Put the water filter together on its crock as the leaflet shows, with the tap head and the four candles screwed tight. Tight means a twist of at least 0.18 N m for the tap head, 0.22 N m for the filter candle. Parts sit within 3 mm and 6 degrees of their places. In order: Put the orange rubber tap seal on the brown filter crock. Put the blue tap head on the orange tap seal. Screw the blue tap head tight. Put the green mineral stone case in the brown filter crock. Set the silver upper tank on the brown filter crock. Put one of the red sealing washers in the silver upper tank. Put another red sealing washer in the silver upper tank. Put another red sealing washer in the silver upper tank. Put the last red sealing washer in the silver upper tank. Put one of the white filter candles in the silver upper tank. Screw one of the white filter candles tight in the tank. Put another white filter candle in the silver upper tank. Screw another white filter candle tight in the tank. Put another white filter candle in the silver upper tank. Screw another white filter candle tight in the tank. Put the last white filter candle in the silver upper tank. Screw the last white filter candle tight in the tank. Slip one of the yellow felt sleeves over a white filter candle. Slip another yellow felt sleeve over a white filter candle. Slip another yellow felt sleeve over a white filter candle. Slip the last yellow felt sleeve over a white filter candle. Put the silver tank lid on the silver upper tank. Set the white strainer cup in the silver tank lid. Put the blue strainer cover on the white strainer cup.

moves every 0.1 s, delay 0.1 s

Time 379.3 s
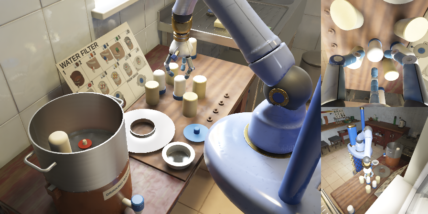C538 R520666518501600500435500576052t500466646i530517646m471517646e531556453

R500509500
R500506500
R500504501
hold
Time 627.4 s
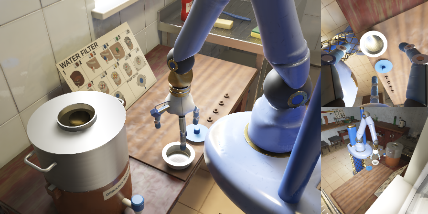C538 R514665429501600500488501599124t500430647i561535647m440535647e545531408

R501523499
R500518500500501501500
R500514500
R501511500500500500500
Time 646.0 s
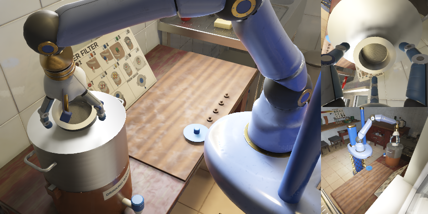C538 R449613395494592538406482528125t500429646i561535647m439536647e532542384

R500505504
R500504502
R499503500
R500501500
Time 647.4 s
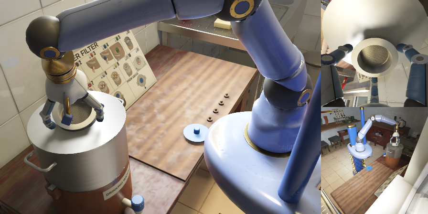C538 R449615396494592538406482529110t500436646i555532647m446531646e532542384

Rt500503500i496498500m504497500
Rt500503500i496498500m505497500
Rt500503500i501500500m500500501
Rt500501500i497498500m504498500
Rt500503501i493496501m507496501
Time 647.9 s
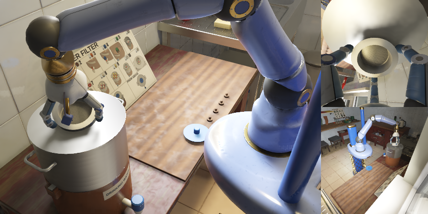C538 R448615397494592538406482529106t500439646i553531647m448530646e532542384

hold
Rt500505500i493496500m507496500
Rt500505500
hold
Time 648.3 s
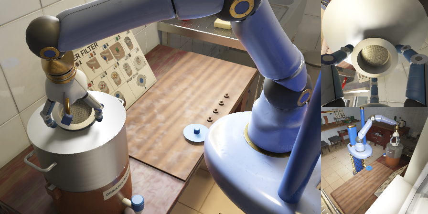C538 R448615397494592538406482529103t500439647i552530647m450529647e532542384

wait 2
R500499500498500500500
R500499501496500499500
R499498501494500498500
R499498501493500498500
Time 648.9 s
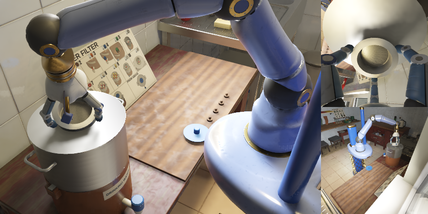C538 R449615397494594535406483529103t500439647i552530646m450529646e531542385

R500498501492500498500
R500498501491500498500
R500497501491500498500
R500497501492500498500
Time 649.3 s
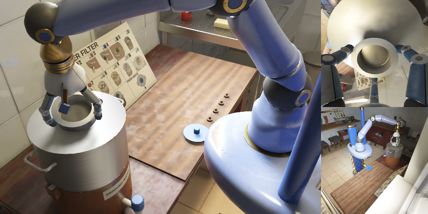C538 R448614397497597524405490531103t500439647i552530646m450529646e530542389

R500497501493500498500
R500498501495500498500
R500499501497500499500
hold
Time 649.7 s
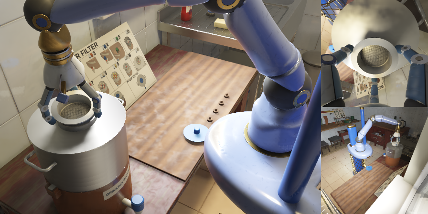C538 R448613397500599514405496532103t500439647i551530646m450529646e529542392

hold
R500500500499500500500
R500500501
R500501501497500499500
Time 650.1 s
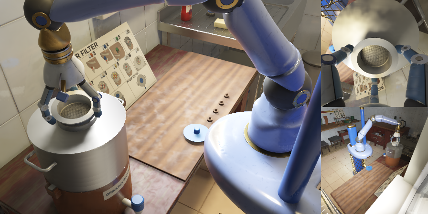C538 R448613397501599512405497531103t500439647i551530646m450529646e529542393

R500501501496500499500
R500501502495500499500
R500501502495500499500i495496500m505496500
R500501502495500499500
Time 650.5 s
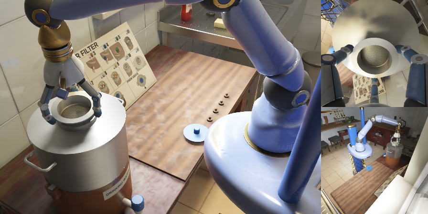C538 R448614397502600507405500532103t500439647i551530646m450529646e528542394

R500501501496500499500
R500501502497500499500
R500501501498500499500
hold
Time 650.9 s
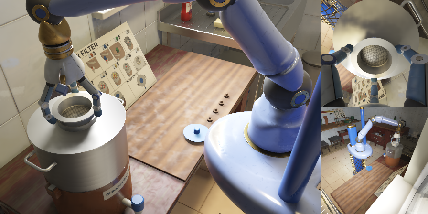C538 R448614398504600501405503532103t500439647i551529646m450528646e527542396

hold
hold
hold
R500501501
R500502501499500500500
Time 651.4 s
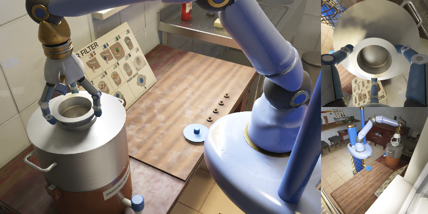C538 R448615398504600500405504531103t500439647i551529646m450528646e526543397

R500502500
R500503500499500499500
R500504500499500499500
R500504501
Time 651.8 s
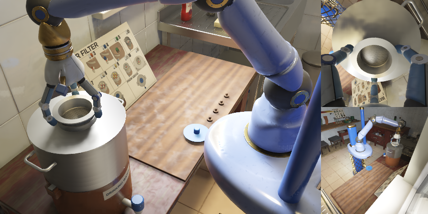C538 R448616398505600499405505531102t500439647i551529646m450528646e526543397

R501503501
R500503500
R499503500
R499503500
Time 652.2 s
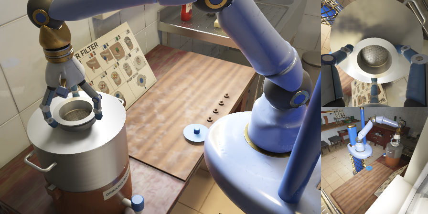C538 R448618398505600498405505531102t500439647i551529646m450528646e525543397

R500502500
R501502499
hold
hold
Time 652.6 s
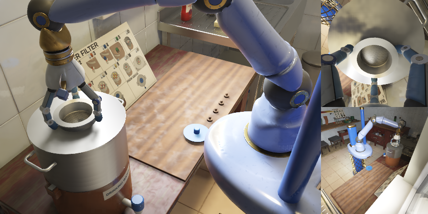C538 R448619398505600498405505531102t500439647i551529646m450528646e525544397

hold
Rt500502500i498498500m503498500
Rt500501500i500500501m500500501
Rt500499500i501500500m499500500
R500500500t500498500i501501500m499501500
Rt500497500i501501500m498501500
Rt500497500i502501500m498501500
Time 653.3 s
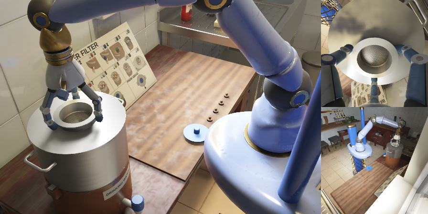C538 R448619398505600498405505531106t500437647i553530646m448529646e525544397

Rt500493500i507504500m492505500
Rt500493500i508505500m491506500
hold
hold
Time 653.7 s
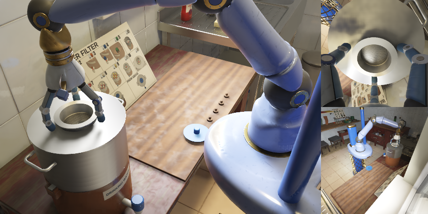C538 R448619398505600498405505531120t500430647i559533647m442533647e525544397

hold
hold
Rt500501500
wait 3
R500498500
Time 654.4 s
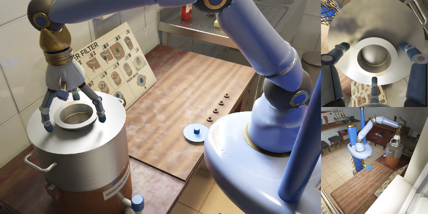C538 R448619398505600498405505531126t500429647i561535647m438535647e525544397

R500496500
R500494501500501501500
R500491501500502502500
R500489500501502502500
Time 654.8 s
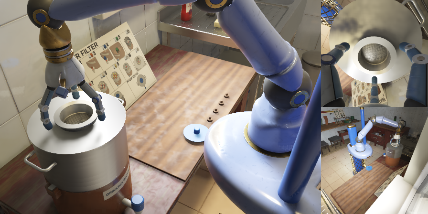C538 R448617398504600498405504532126t500429647i561535647m438535647e525543397

R501488500501502501500
R501488500501502501500
R500490501501502502500
R500493500
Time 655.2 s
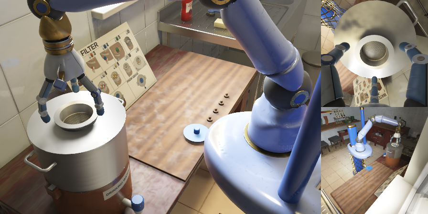C538 R448612398502600500406502535126t500429647i562535647m438535647e528542397

R500496500
hold
R500499500500501500500
hold
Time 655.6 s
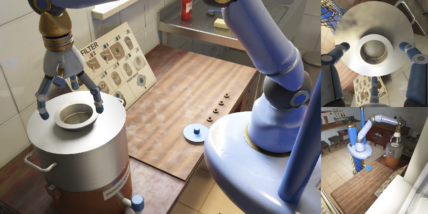C538 R448610398501600500407501536126t500429647i561535647m438535647e528541397

hold
R504501503500501500500t500503500i497499500m502499500
R510501506500502500500t500508500i493496500m507496500
R518498512500505500500t500511500i489494500m510494500
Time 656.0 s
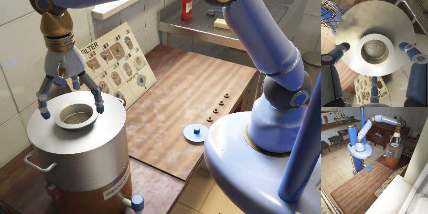C538 R449611399501600500407501538123t500431647i560535647m439535647e529540397

R524496519500507500500t500509500i490494500m510494500
R530496524500509500500t500506500i490494500m510494500
R535497528500511500500t500504500i489494500m510494500
R538497530500511499500t500505500i489494500m510494500
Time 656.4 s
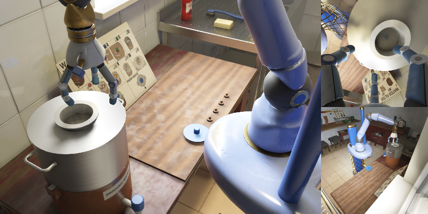C538 R460610407500600500412500548096t500442647i548527647m452528647e538534400

R538496530500511499500t500507500i489494500m510494500
R536496529500511499500t500508500i490494500m510494500
R535497529501511499500t500509500i490494500m511494500
R535500528501511499500t500510500i490494500m511494500
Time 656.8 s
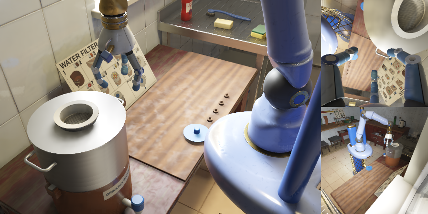C538 R476608421500600499422500562072t500450647i535520647m464521647e552528405

R537504528500511499500t500512500i491495500m510494500
R537510528500511499500t500512500i496497500m505497500
R535515527500510499500t500512500i497498500m504498500
R531522522500509499500t500502499i496498499m504498499
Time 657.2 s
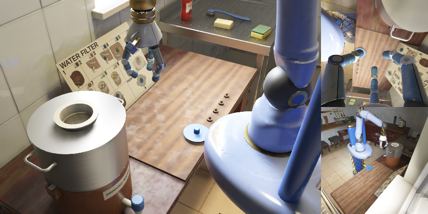C538 R492612433500600499433500574048t500464647i526515647m474515647e565525410

R529528519501509499500t500503499i493496498m508496498
R527532517501509500500t500504500i499500500m501500500
R526534516500508500500t500504499i498499499m502499499
R525535515500507500500t500500501i503502501m497502501
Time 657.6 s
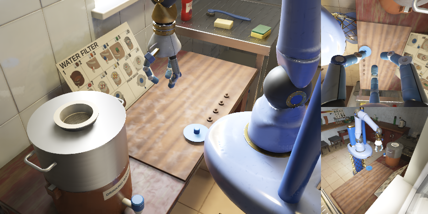C538 R504625442500600499444501583037t500470646i522513646m479513646e570524412

R525536515501508500500t500499500i501501500m499500500
R524536515501508500500t500503499i497498499m503498499
R524536514500507500500t500502500i501501500m498501500
R523536513500507500500i499499500m501499500e477505502
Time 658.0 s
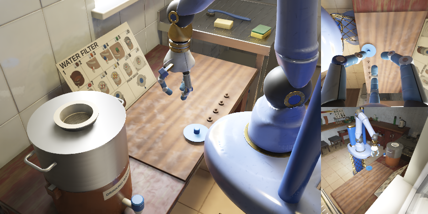C538 R515641448500600499454501589036t500472646i521512645m479512645e566525413

R522535511501508500500t500500501i503502501m497502501
R520532509501507500500i502501501
R519532510501507500500
R516533509501506500500
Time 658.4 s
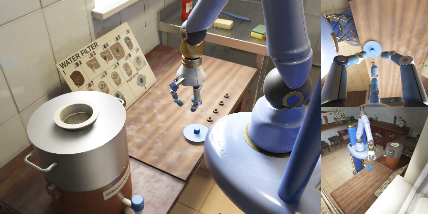C538 R524656453500600499464501593039t500472647i523514646m477514646e555527415

R514533507500506500500
R512532507500506500500
R510529507500506500500
R507526505500506500500
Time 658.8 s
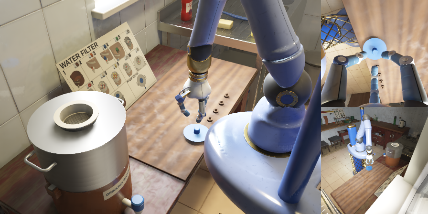C538 R530671457501600499473501596039t500472647i524514646m476514646e543533424

R505522504501505501500
R503515503501503501500
R502508502
R501503501500501500500
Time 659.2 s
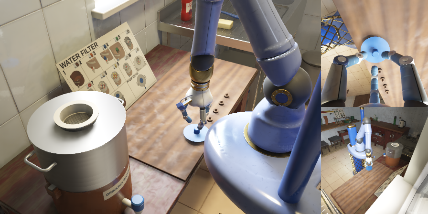C538 R532679458501600500479500598039t500472647i524514646m476514646e539539435

hold
R500500500
hold
Rt500502500i499499500m501499500
R500501501t500503499i496498499m504498499
R500503502t500502500i499499500m501499500
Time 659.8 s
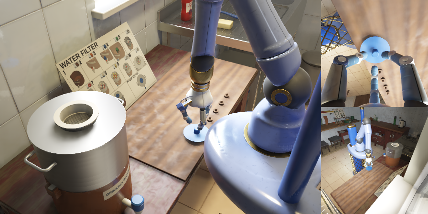C538 R532680458501600500480500598039t500472647i524514647m476514646e538540436

R500505502500500501500t500502499i497498499m503498499
R500507501t500500501i501500501m499500501
R501510502
R501511502
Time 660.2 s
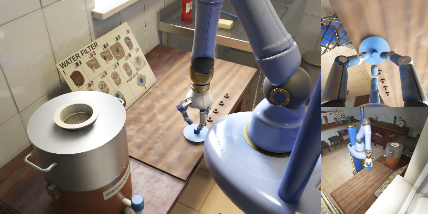C538 R532682459500600500480500598033t500475646i521512646m479512646e539541440

R501510502499500501500
R500509501
R500508501
R500507500
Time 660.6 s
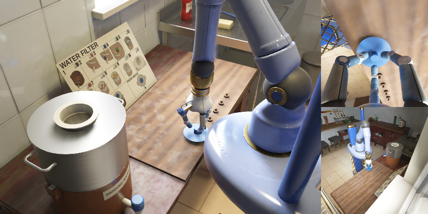C538 R533687460499600499480501598036t500474647i523513647m477513647e539544447

R500504500
R500502500
hold
hold
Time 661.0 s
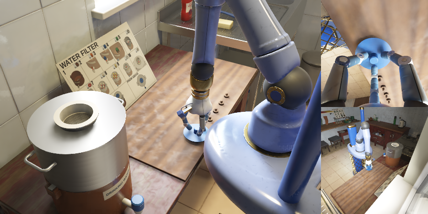C538 R532689460499600499480501598036t500474647i523513647m477513647e540546450

R500500500
hold
Rt500504500i497498500m503499500
R500501499t500506500i495497500m505497500
Rt500506500i494497500
Rt500506500i494497500m505497500
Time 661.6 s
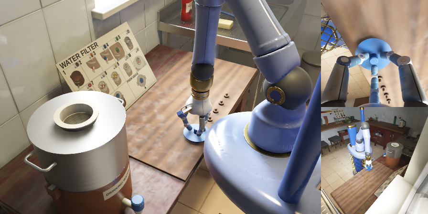C538 R532689460499600499480501598030t500478647i520511647m479512647e540546451

Rt500506500i494497500m505497500
R500500500t500506500i494497500m505497500
Rt500501499i499499499m503499499
Rt500506497i492495496m507496496
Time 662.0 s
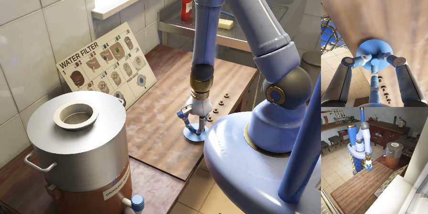C538 R532690460499600499480501598019t500483648i515509648m484509648e540547451

Rt500511494i486492491m513493492
Ri486492492m512493493
Ri487493493
hold
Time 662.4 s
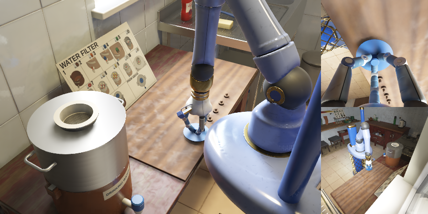C538 R532690460499600499480501598017t500484646i514508647m485508646e540547451

hold
R500498500
R500496500
R501491499
R501487499
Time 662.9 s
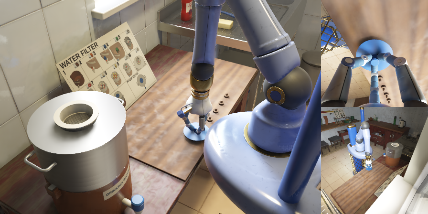C538 R532688460499600499480501598017t500484646i514508647m485508646e540546450

R500485500
R499486500
R500490500
R500494500
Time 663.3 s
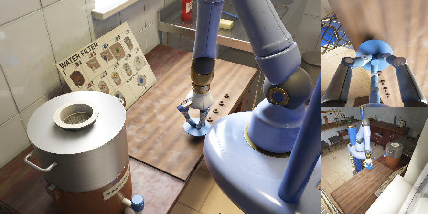C538 R532682460499600499480501598017t500484646i514508647m485508646e540541442

R500497500
hold
hold
hold
R500495499
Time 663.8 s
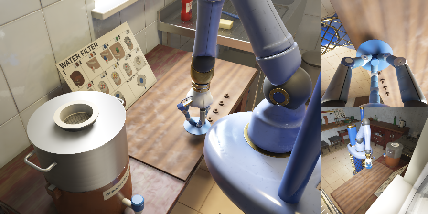C538 R532681459499600499480501598017t500484646i514508647m485508646e540540440

R498488498
R496477496500499499500
R494467496500498499500
R492461495500498499500t500511495i486492492m513492493
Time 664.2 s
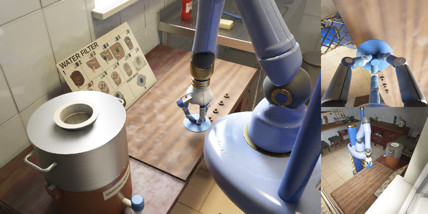C538 R532676459500600499479501598017t500485646i514508647m485508646e541537433

R491457494500498499500t500512494i484491491m515492492
R488456492501498499500t500513494i483490490m517491491
R486456490500498499500
R484457489500498499500
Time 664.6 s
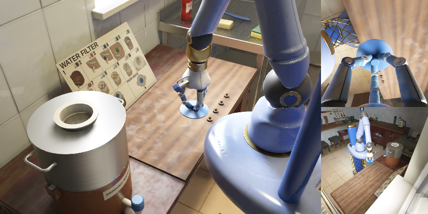C538 R527657456500600500476500597016t500485646i514508647m485508646e553528417

R480457489500498499500
R477458488500497500500
R475460488500497500500
R474462488500498499500
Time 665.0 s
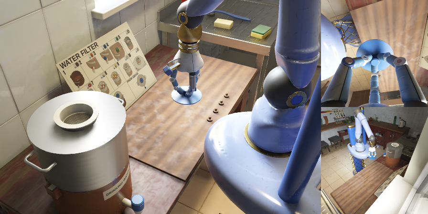C538 R519639451500600500473500596016t500485646i514508647m485508646e570524413

R473463487499498499500
R473464485499497500500
R474464484
R475464484500498500500
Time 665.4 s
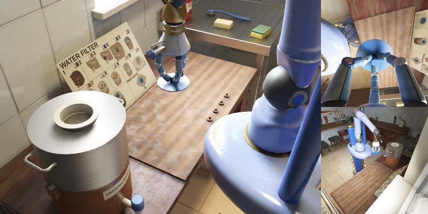C538 R508623445501600500469500595016t500485646i514508647m485508646e573524413

R474465483500497500500
R470469480499497500500i482491490m516490491
R467475477499497500500
R463483474500497500500
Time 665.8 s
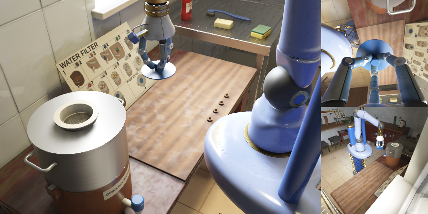C538 R497608437501600500466500594016t500485646i514508647m485508646e571524411

R461489471500497500500
R462495470e469506485
R464500471499498501500e470507484
R463501472499497501500
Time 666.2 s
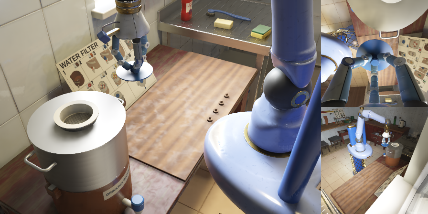C538 R481602425502600500462500593016t500485646i514508647m485508646e558526406

R462501471500497501500
R462502471500498501500
R463503470499498501500
R461502470499497501500
